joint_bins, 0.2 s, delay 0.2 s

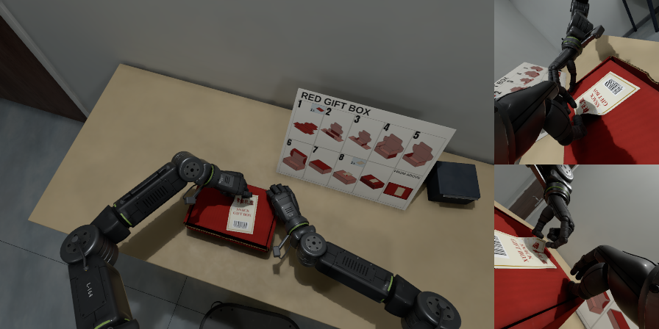R joints 49 33 -83 107 162 38 -102, 523 35 92, 49 36 -79, 63 47 61, 11, tips 12 30 103, 18 53 105, 3 53 105, -10 54 102, -23 55 92. L joints 51 46 -60 89 106 -61 -61, 505 129 90, 1 -21 -98, -6 98 -21, 7, tips 14 -27 87, 14 -56 92, 5 -37 62, -8 -34 56, -18 -32 50. Torso joints 709. Base. Camera 220 43 1027, 38 8 -92, 21 -98 0

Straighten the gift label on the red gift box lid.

128 128 128 128 128 128 128 129 127 127 128 128 128 128 128 128 128 128 128 128 128 128 128 128 128 128 128 128 128 128 32 127 130 129 128 128 128 128 128 128 128 128 128 128 128 128 128 128 128 128
